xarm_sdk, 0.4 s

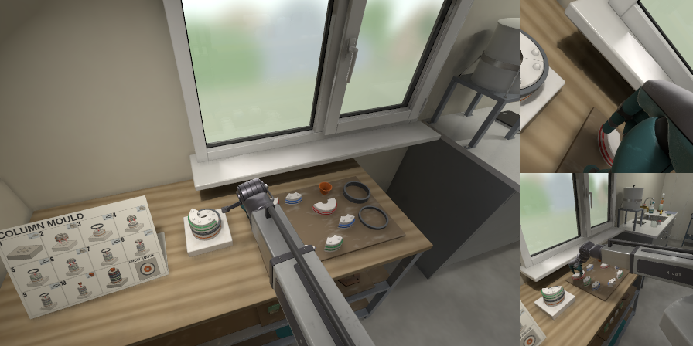R 559 489 152, 6 -10 -99, 75 66 -2, 21, tips 15 19 122, 15 75 123, 6 36 87, -8 31 78, -19 32 70. Base. Camera 30 206 883, 68 29 -68, 40 -92 0
arm.set_servo_cartesian([559.4, 489.1, 151.9, -179.0, 6.7, 131.5])
arm.set_gripper_position(195)
arm.move_thumb(15.1, 19.3, 122.0)
arm.move_index(15.4, 75.2, 123.0)
arm.move_middle(6.2, 36.1, 86.6)
arm.move_ring(-8.5, 31.3, 77.9)
arm.move_little(-18.6, 32.3, 70.2)
base.move(0.0, 0.0, 0.0)

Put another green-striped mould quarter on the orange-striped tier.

arm.set_servo_cartesian([602.0, 435.6, 101.8, -179.4, 9.8, 132.4])
arm.set_gripper_position(196)
arm.move_thumb(14.7, 18.6, 122.0)
arm.move_index(14.8, 75.2, 122.9)
arm.move_middle(6.1, 36.5, 86.8)
arm.move_ring(-8.6, 30.7, 77.2)
arm.move_little(-18.3, 32.5, 70.6)
base.move(0.0, 0.1, 0.0)
